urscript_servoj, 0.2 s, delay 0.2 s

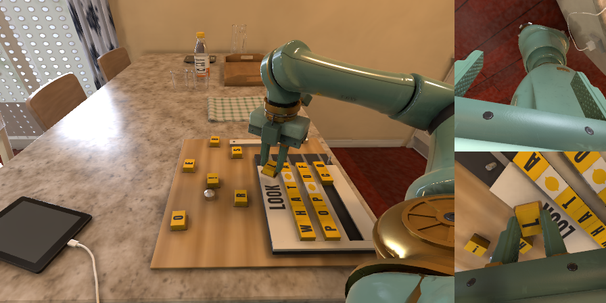R joints 68 90 -45 125 141 -124 -23, 360 -412 86, 0 1 -100, -98 -20 0, 26. L joints 148 46 -86 113 -96 140 -156, 320 189 315, 0 0 -100, 0 -100 0, 110. Torso joints 274. Base. Head -45 36. Camera 154 -62 405, 57 -57 -59, -71 -71 0
servoj([1.1928, 1.5718, -0.7939, 2.1751, 2.4652, -2.1682, -0.3988]) # right
rq_move(195) # right
servoj([2.5788, 0.7957, -1.5016, 1.9804, -1.6708, 2.4356, -2.7259]) # left
rq_move(0) # left
set_torso([0.274])
set_base([0.000, 0.000, 0.0000])
set_head([-0.7852, 0.6284])

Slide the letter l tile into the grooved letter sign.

servoj([1.2017, 1.7958, -0.9343, 1.9166, 2.3747, -1.9809, -1.3898]) # right
rq_move(255) # right
servoj([2.5794, 0.7951, -1.5024, 1.9802, -1.6717, 2.4363, -2.7267]) # left
set_base([0.000, 0.000, 0.0001])
